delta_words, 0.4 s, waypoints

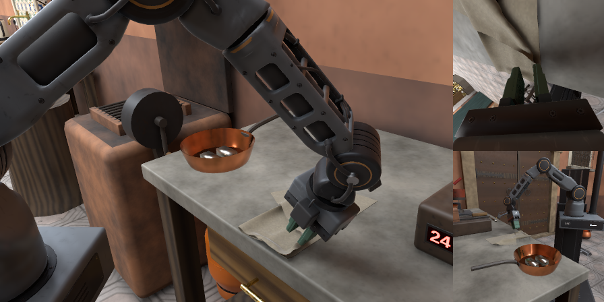R 94 407 568, -30 87 39, 56 49 -66, 18. Camera 452, -3 41 91, 100 8 0

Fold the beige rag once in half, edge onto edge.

R left 3 up 21 away 20 tipnear 5 ccw 10 tipright 9 open 18
